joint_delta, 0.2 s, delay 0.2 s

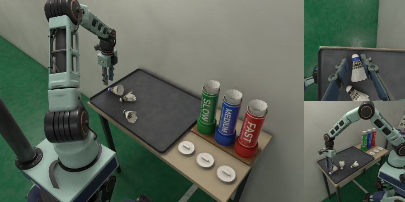R joints -38 42 -13 91 26 46 93, 498 319 93, -3 19 -98, 99 14 0, 38. Torso joints 280. Camera -214 -517 845, 60 46 -66, 56 -82 -6

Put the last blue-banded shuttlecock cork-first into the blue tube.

R502509503501503490496500
